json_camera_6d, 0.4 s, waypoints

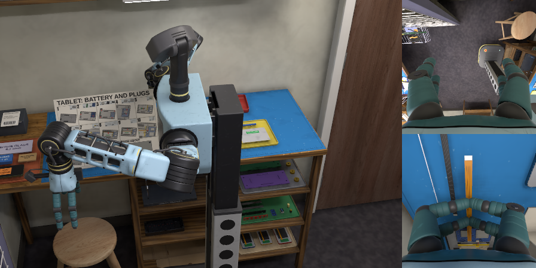R -218 -100 2441, -1 81 58, 18 58 -80, 0, tips 19 -5 108, 19 6 108, -19 5 108, -19 -5 108. L -349 191 1333, 0 81 59, -13 -58 80, 112, tips 19 66 131, 19 -66 131, -19 -66 131, -19 66 131. Base. Camera 2227, 1 -81 -59
{"right": {"position": [-0.218, -0.100, 2.441], "rotation": [0.983, -0.097, 0.155, 0.182, 0.575, -0.797], "gripper": 0.000, "thumb": [0.019, -0.005, 0.108], "index": [0.019, 0.006, 0.108], "middle": [-0.019, 0.005, 0.108], "ring": [-0.019, -0.005, 0.108]}, "left": {"position": [-0.349, 0.191, 1.333], "rotation": [-0.991, 0.075, -0.112, -0.135, -0.583, 0.801], "gripper": 0.112, "thumb": [0.019, 0.066, 0.131], "index": [0.019, -0.066, 0.131], "middle": [-0.019, -0.066, 0.131], "ring": [-0.019, 0.066, 0.131]}, "base": [0.000, 0.000, 0.000]}

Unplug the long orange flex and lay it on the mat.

{"right": {"position": [-0.174, -0.098, 2.453], "rotation": [0.982, -0.103, 0.160, 0.190, 0.578, -0.794], "gripper": 0.000, "thumb": [0.019, 0.001, 0.103], "index": [0.019, -0.005, 0.100], "middle": [-0.019, -0.005, 0.100], "ring": [-0.019, 0.005, 0.100]}, "left": {"position": [-0.349, 0.191, 1.333], "rotation": [-0.991, 0.074, -0.112, -0.134, -0.583, 0.801], "gripper": 0.112, "thumb": [0.019, 0.066, 0.131], "index": [0.019, -0.066, 0.131], "middle": [-0.019, -0.066, 0.131], "ring": [-0.019, 0.066, 0.131]}, "base": [0.000, 0.000, 0.001]}
